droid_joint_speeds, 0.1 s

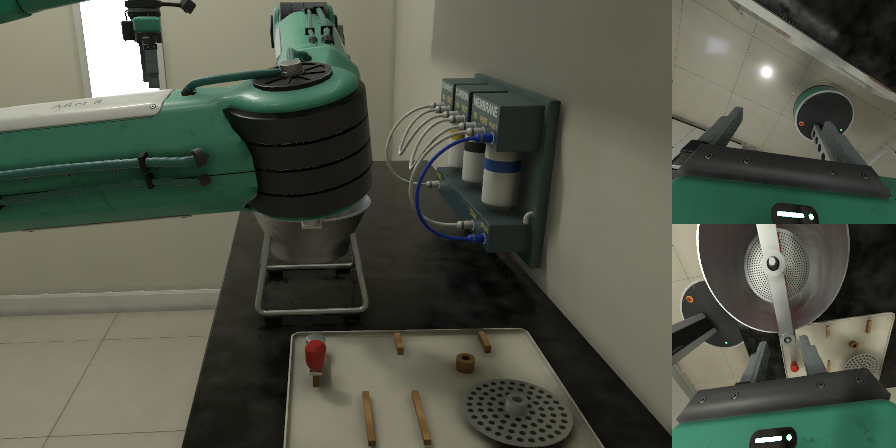R joints 97 28 -82 101 97 -99 2, 553 -77 215, 1 0 -100, 95 -31 0, 42. L joints 6 108 14 114 116 -100 28, 407 474 312, 0 0 -100, 0 -100 0, 110. Torso joints 605. Base. Camera 290 -846 453, 35 87 -34, 93 -37 0

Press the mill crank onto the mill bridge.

[-0.37, 0.64, -0.01, 0.54, -0.30, 0.14, -0.15, 0.67, 0.02, -0.10, -0.08, 0.09, -0.11, 0.04, 0.04, 0.00, 0.057, 0.000, 0.000, 0.00]
